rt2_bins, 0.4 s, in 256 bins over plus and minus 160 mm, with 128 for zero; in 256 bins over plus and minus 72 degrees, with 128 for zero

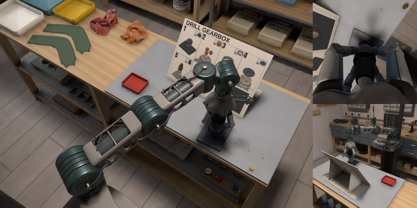R 617 -67 127, -1 0 -100, -95 31 1, 52, tips 0 -38 157, 37 0 157, 0 33 156, -33 0 156. Camera 13 -276 1063, 46 39 -80, 59 -81 -6

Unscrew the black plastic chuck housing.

0 127 126 128 128 128 208 196 128 123 131 134 128 133 128 135 132 121 128 132
